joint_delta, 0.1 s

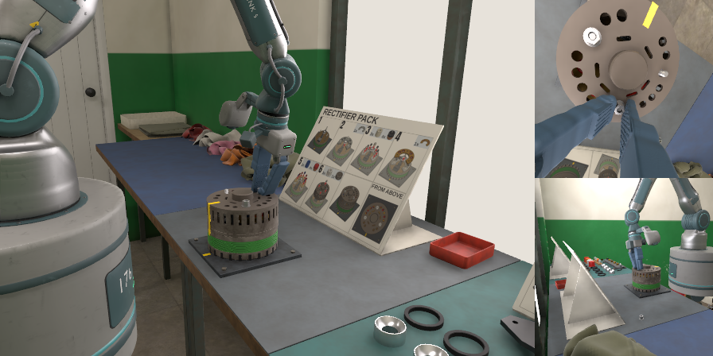R joints -25 31 122 29 32 -32, 407 243 130, -14 22 -97, -49 83 26, 12. Torso joints 255. Camera 327 -632 399, 10 96 -27, 99 -11 0

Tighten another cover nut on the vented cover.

R502499504507494491496
